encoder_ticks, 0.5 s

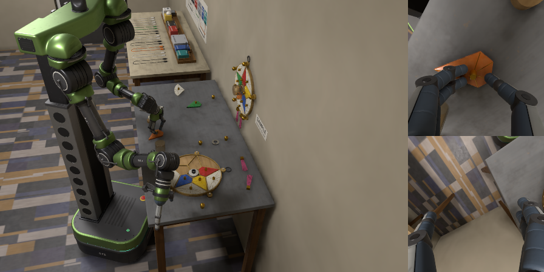R joints 20 18 101 -38 -101 -123, 520 -450 972, 0 0 -100, 0 100 0, 126, tips 0 -75 146, 12 74 147, -12 74 147. L joints -27 -34 127 -40 -92 -92, 259 208 834, 0 0 -100, 46 89 0, 27, tips 0 22 145, 12 -21 147, -12 -22 146. Torso joints 668. Base. Camera 839 -1263 2110, -15 75 -64, 97 23 4
2273,2249,3200,1615,903,648,126,0,-75,146,12,74,147,-12,74,147,1737,1658,3494,1594,1000,1005,27,0,22,145,12,-21,147,-12,-22,146,668,0,0,2048

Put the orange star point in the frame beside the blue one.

2273,2249,3200,1615,903,648,126,0,-75,146,12,74,147,-12,74,147,1737,1657,3494,1594,1000,1005,12,0,14,145,12,-13,147,-12,-13,147,668,0,0,2048
